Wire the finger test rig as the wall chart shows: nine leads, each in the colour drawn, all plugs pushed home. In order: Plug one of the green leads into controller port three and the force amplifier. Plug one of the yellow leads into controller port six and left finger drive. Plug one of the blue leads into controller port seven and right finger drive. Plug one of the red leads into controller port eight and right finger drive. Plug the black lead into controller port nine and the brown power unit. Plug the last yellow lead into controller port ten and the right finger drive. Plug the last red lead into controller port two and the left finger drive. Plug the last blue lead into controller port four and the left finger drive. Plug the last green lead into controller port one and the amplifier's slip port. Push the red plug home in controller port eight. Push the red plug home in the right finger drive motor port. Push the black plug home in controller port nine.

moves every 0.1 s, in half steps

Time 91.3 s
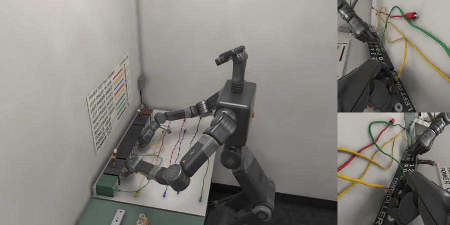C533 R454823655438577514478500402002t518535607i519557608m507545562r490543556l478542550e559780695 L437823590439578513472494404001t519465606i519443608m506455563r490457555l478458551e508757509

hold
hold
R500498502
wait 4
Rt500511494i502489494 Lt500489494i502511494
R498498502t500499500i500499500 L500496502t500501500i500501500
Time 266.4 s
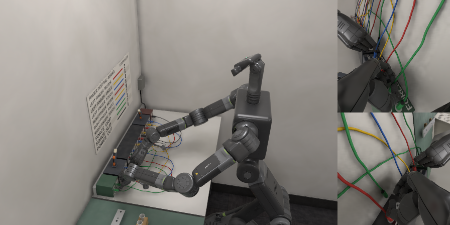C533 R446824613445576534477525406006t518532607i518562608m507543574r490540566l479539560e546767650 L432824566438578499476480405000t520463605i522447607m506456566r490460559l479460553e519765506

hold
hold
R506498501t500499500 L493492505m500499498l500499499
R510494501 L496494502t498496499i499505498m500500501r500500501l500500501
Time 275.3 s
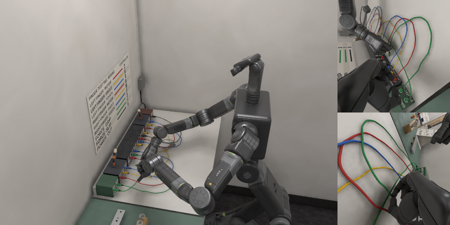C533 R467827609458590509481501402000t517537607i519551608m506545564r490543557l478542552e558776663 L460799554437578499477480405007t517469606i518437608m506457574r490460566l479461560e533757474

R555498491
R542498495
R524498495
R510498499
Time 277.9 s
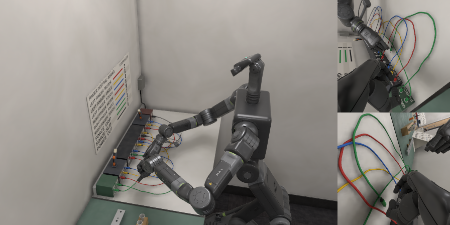C533 R465821610443581509482499402007t518531607i518563608m506543574r490540566l478539559e562778667 L460799554437578499477480405007t517469606i518437608m506457574r490460566l479461560e533757474

R467506508503500522500
R484502504502500512500
R496500502501500506500
hold
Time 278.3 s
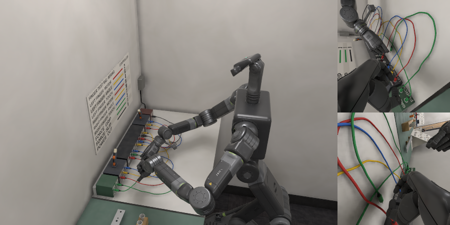C533 R462822610436577510482498402007t518531607i518563608m506543574r490540566l478539559e562779666 L460799554437578499477480405007t517469606i518437608m506457574r490460566l479461560e533757474

hold
hold
R502506504500504500500
R502518504500506500500
R503536506500508500500
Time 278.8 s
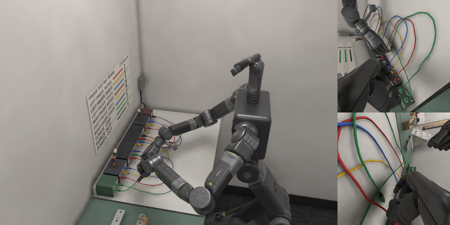C533 R462823611437577512480499402007t518531607i518563608m506543574r490540566l478539559e563779665 L460799554437578499477480405007t517469606i518437608m506457574r490460566l479461560e533757474

R501544506500510500500
R500536502500508500500
R499518494
R499508494
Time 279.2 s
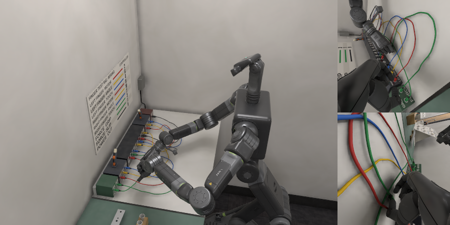C533 R461830611437577515475498403007t517531607i518563608m506543574r490540566l478539559e564782662 L460799554437578499477480405007t517469606i518437608m506457574r490460566l479461560e533757474

R502508498
R502504500
hold
hold
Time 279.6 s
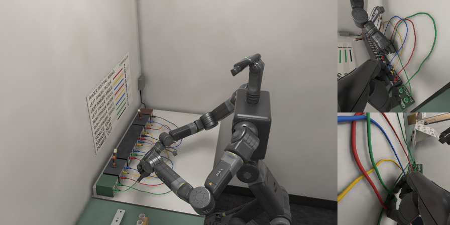C533 R461831611437577515475499403007t517531607i518563608m506543574r490540566l478539559e564782661 L460799554437578499477480405007t517469606i518437608m506457574r490460566l479461560e533757474

Rt501502500i500498500 L500500502
Rt501505500i500495500 L495504505
L483516510
Ri501495500 L470526518
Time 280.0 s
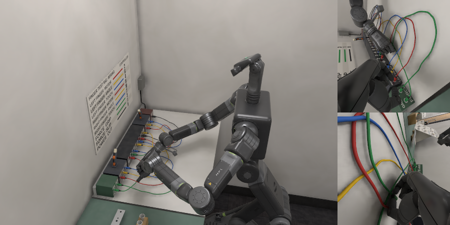C533 R461831610437577515476499403002t517534607i518560608m506543574r490540566l478539559e564782661 L458800554437578499477480405007t517469606i518437608m506457574r490460566l479461560e532758476

R502500502t501498499i500499499 L459538523e475516540
Rt502506496i502492496m500500499r500500499l501500499 L449544529
R502496502t502514491i503485490m500500497r500500497l501500497 L445550529
R502486502t503520488i504481488 L445548529
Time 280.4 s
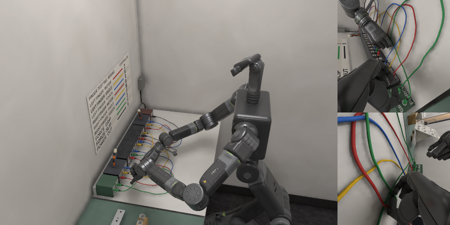C533 R461831610437577515476499403000t517535606i519558607m506543572r490540565l479539558e564782661 L448809559437578499477480405007t517469606i518437608m506457574r490460566l479461560e527762485

R502470502t502518490i503482489m500500497r500500497 L455542524
R498454502502500500500t502514493i502486492m500500497r500500497l501501498 L462534521
R486444504512500496500t502510495i502489494m500500497l501501498 L475522513
R472446506521500493500t501510495m500500497r500500497l500500498 L489510507
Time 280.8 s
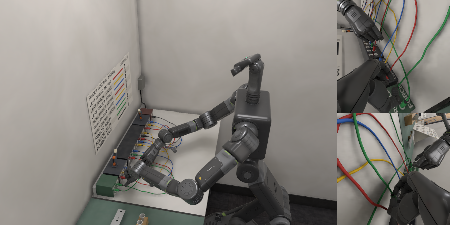C533 R460824611438577517475502403000t518535606i519558608m506543569r490540561l479540555e562780663 L440817563437578499476480405007t517469606i518437608m506457574r490460566l479461560e523765495

R456460506527500489500m500500497r500500497l500500498 L496502502
R450480506529500488500m500500497l500500498
R455498508523500491500
R465512509515500494500t502512494i501488493m500501498r500501498l500501498
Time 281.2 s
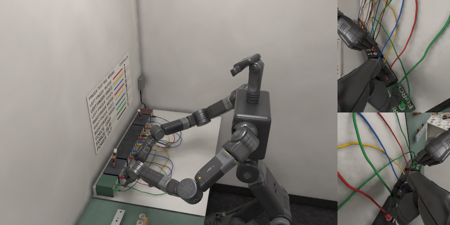C533 R451820612444577531476521405000t517536606i520557608m506543565r490540558l479540553e550771656 L439818563437578499477480405007t517469606i518437608m506457574r490460566l479461560e523765496

R479512509508500497500t502514492i501486491m500501498 L504496501
R491506505t502515491i499485490
R498500502t502511494i496489493m500501498r499501499l500501499
Rt503509495i500490493
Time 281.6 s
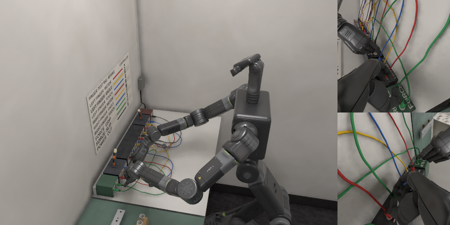C533 R448822614445576534477525406000t516536606i520557609m506544563r490541557l478541551e547769652 L439818564437577499477480405007t517469606i518437608m506457574r490460566l479461560e523765496

Rr499502499
hold
hold
R498502502500506498500
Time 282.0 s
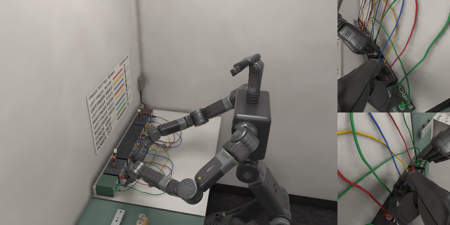C533 R448822613445576533477524406001t517535606i521557608m506545562r490543556l478542551e547769652 L439818563437578499477480405007t517469606i518437608m506457574r490460566l479461560e523765496

R492506503500510498500
R490506501500510498500
R494502503500506498500
R494498503
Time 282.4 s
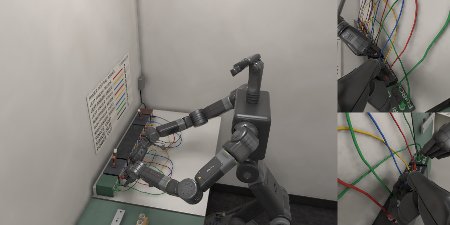C533 R446823614448577537472525407001t517535606i521557608m506545562r490543556l478542551e546768649 L439818563437578499477480405007t517469606i518437608m506457574r490460566l479461560e523765496

R494496503
R494498503
R493498505
R491496505
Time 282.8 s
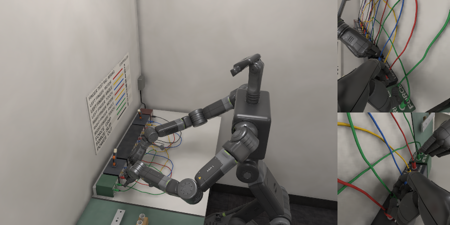C533 R444824614448577537472525407001t517535606i521557608m506545562r490543556l478542551e545767648 L439818564437578499477480405007t517469606i518437608m506457574r490460566l479461560e523765496

R491496505
R493496505t502511495i500489494m500500501
Rt502513493i500487492
R495496507t502515492i501485491
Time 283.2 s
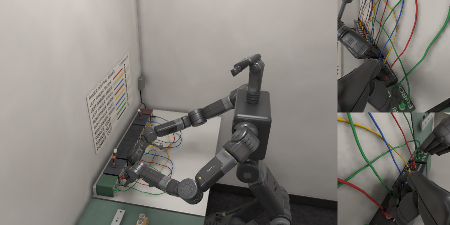C533 R443823614448577537472525407001t518535606i521557608m506545563r490543556l478542551e543765646 L440818563437577499477480405007t517469606i518437608m506457574r490460566l479461560e523765496

Rt502517490i501483489
Rt502519489i501482488
Rt503521487i504480486
hold
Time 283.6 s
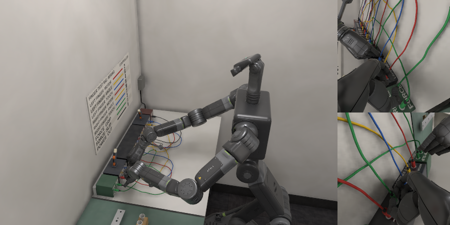C533 R443823614448577536472525407001t518535606i519557608m506545563r490543556l478542551e543765646 L439818563437578499477480405007t517469606i518437608m506457574r490460566l479461560e523765496

R502498502
Rt503521486
hold
hold
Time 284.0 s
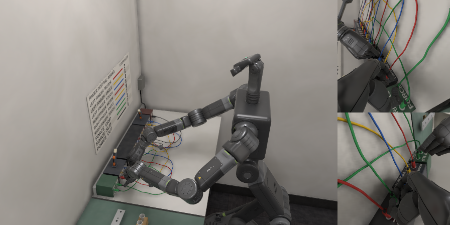C533 R443823614448577536472525407001t518535607i518557608m506545563r490543556l478542551e543765646 L439818564437578499477480405007t517469606i518437608m506457574r490460566l479461560e523765496

R502496502
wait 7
R502498502t502517489i504483489
Rt500507496i501493496
Rt500499500i500501500
hold
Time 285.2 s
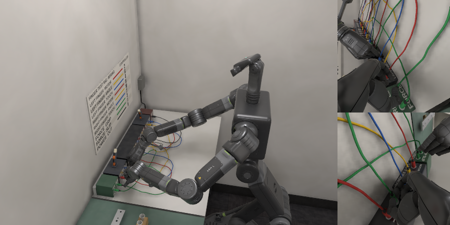C533 R443823614448577537472525407002t518535606i518557608m506545563r490543556l478542551e543765646 L439818563437578499477480405007t517469606i518437608m506457574r490460566l479461560e523765496

Rt500498500i500502500
Rt500497500i500503500
Rt500496500i499503500
Rt500498500i499503500m500499502r500499501l500499501
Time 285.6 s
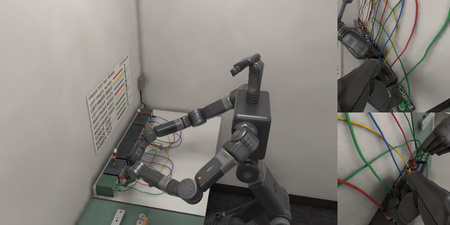C533 R443823614448577537472525407007t518531606i518561608m506545563r490543556l478542551e543765646 L439818564437578499477480405007t517469606i518437608m506457574r490460566l479461560e523765496

Rm500499505r500497503
Rt500501500m500498507r500498506l501498505
Rm500500506l501499503
R504498503m500500504
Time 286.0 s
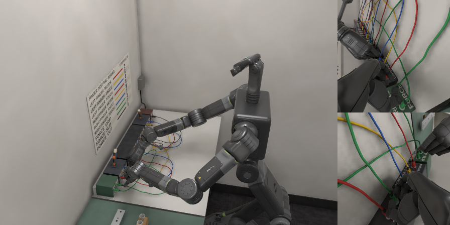C533 R443823614448577537472525407007t518531607i518562608m506543570r490540561l479540554e543765646 L439818564437578499477480405007t517469606i518437608m506457574r490460566l479461560e523765496

R507498505500498502500r500500502l500500502
R514500502500494502500r500500502l500499502
R522502497500490502500m500500502r500500502l501499503
R521502493500492502500t499500500r500500502l501499503
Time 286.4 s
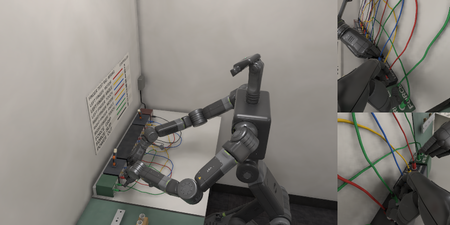C533 R445824614446577535475525406007t518531607i518563608m506543572r490540563l478539557e545767649 L439818564437578499477480405007t517469606i518437608m506457574r490460566l479461560e523765496

R516500496500494502500m500500502r500500502
Rr500500502
Rm500500501l500500501
hold
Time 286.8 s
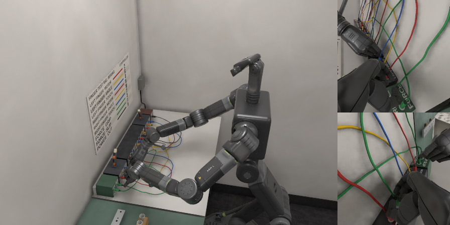C533 R446824613445576534477525406007t517531606i518563608m506543574r490540566l479539559e546769650 L439818563437578499477480405007t517469606i518437608m506457574r490460566l479461560e523765496

hold
R504496501t500502500i500497499
R504494501t500505500i501494500
hold
Ri501495500
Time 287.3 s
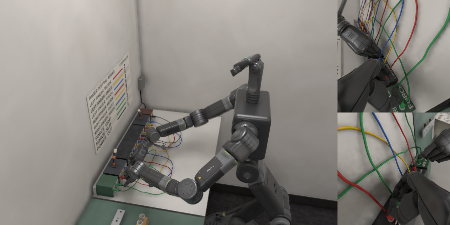C533 R446824613445576533477525406000t517536607i519557609m506543574r490540566l479539559e547769650 L439818564437578499477480405007t517469606i518437608m506457574r490460566l479461560e523765496

Ri500494500
Rt500501500i500494499
R500496502t500499500i500499500
R499494504t501502498i501496497
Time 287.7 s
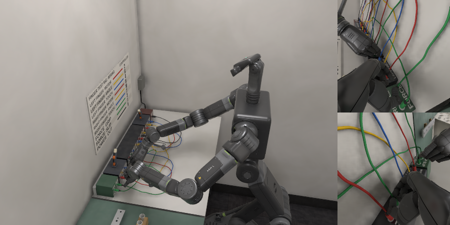C533 R446824613445576534477525406000t518536607i519554609m506543574r490540566l479539559e547769650 L439818563437578499477480405007t517469606i518437608m506457574r490460566l479461560e523765496

R493494507t501506497i502493496m500500497r500500497l500501498
R487494508t501508496i502491495l501500497
R483494508m500500497r500500497l501501497
R481492510m500500497r500500497l501501497
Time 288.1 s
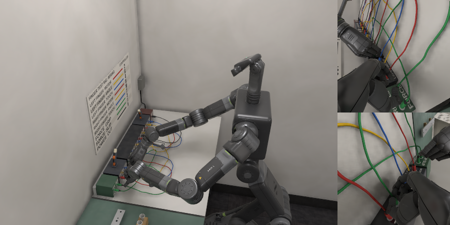C533 R445823614445577533477525406000t520536606i521553608m506543570r490540563l479540556e545767649 L440817563437577499477480405007t517469606i518437608m506457574r490460566l479461560e523765496

R481494512m500500497
R481494512m500500497r500500497l500500498
Rm500500497r500501497l500500498
hold
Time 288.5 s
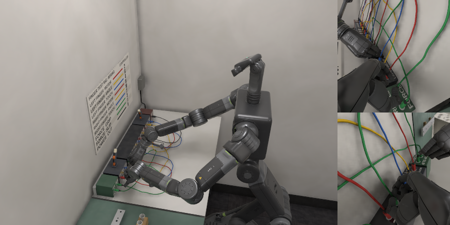C533 R444823614445577533477525406000t520536606i521554608m506543566r490541559l479540553e544766648 L440817563437577499477480405007t517469606i518437608m506457574r490460566l479461560e523765496

Rm500500497r500501497l500501498
hold
hold
R493494509t498507497i499493496
R497496506t498502499i499498498m500500504r500500503l501499502
